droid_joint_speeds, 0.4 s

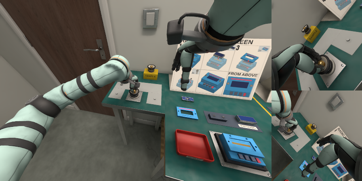R joints 136 66 -75 117 -123 111 -134, 471 -87 242, 0 0 -100, 100 0 0, 81, tips 13 -10 103, 18 89 104, 3 89 105. L joints 86 46 -47 102 86 -103 82, 605 69 59, 0 0 -100, -96 29 0, 14, tips 13 -26 104, 20 -53 105, 6 -52 105. Torso joints 130. Camera 236 10 390, 74 10 -67, 10 -99 -3

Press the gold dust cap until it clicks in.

[0.00, 0.00, 0.00, 0.00, 0.00, 0.00, 0.00, 0.00, 0.000, 0.000, 0.000, 0.000, 0.000, 0.000, 0.000, 0.000, 0.000, 0.03, 0.01, 0.00, 0.00, 0.04, -0.02, 0.02, 0.79, 0.000, 0.005, 0.001, 0.000, -0.005, 0.000, 0.000, -0.007, 0.001, 0.000]
